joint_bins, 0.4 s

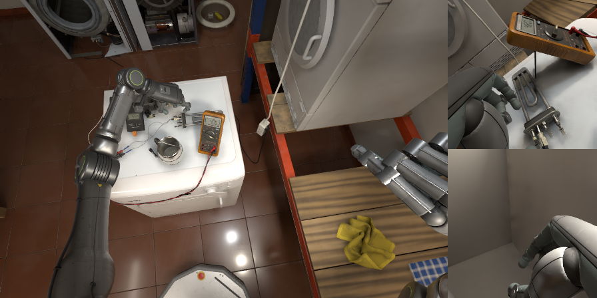R joints 76 17 98 97 -65 -44, 578 60 663, 30 88 -36, -51 47 72, 14, tips 18 33 148, 18 79 149, 7 52 88, -12 48 78, -25 47 71. L joints 38 54 51 79 -84 -66, 690 628 75, 2 1 -100, -69 72 -1, 40, tips 18 -16 139, 18 -95 140, 8 -52 88, -12 -48 78, -25 -47 71. Torso joints 751. Camera 372 153 965, 31 22 -93, 59 -81 1

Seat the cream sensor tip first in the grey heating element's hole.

128 128 128 128 128 128 31 128 128 128 128 128 128 128 128 128 128 128 128 128 128 128 132 125 110 134 128 110 88 128 128 128 128 128 128 128 128 128 128 128 128 128 128 128 128
